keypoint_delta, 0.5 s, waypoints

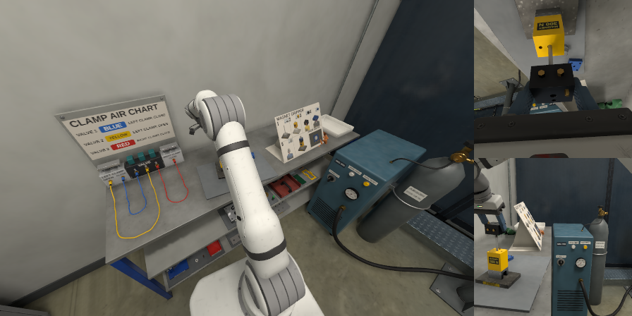R -74 505 702, 49 86 12, -24 0 97, 56. Camera 727, 0 66 75, 100 0 0

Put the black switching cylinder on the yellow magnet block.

R499504498498499509503500490
